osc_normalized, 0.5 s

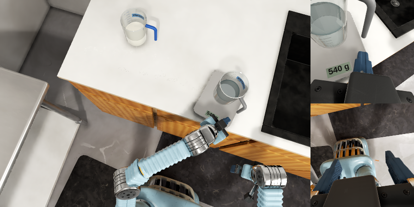R 424 -202 933, 0 0 -100, 0 -100 0, 94. L 592 -61 990, 61 -48 -63, -62 -78 0, 0. Camera 358 150 1950, 22 8 -97, 31 -95 -1

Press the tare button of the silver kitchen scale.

[0.000, 0.000, 0.000, 0.000, 0.000, 0.000, -1.00, 0.032, -0.028, -0.116, 0.000, 0.000, 0.000, 1.00]
